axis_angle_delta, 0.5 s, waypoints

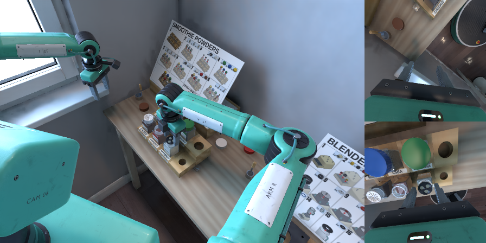R 555 1 919, 0 0 -100, -49 -87 0, 48. L 615 330 991, 0 0 -100, -100 -1 0, 62. Base. Camera 64 -219 1624, 62 22 -75, 36 -93 2

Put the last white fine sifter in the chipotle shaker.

right position: -0.4 -3.0 4.7; rotation: 0.62 -0.10 -0.77 0.7; gripper: 5.2
left position: 0.0 0.0 0.0; rotation: 1.00 -0.02 -0.01 0.1; gripper: 6.3
base: 0.0 0.0 0.0
